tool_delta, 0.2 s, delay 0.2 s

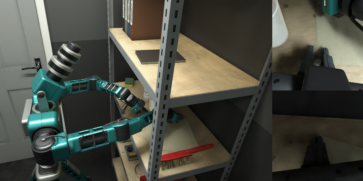R 305 794 1024, 74 48 47, 57 -6 -82, 2. L 106 794 1015, 72 69 -10, -10 -5 -99, 20. Camera 813, 2 52 86, 100 -4 0

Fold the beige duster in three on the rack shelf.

R497504502500499500498 L498505503499499500480
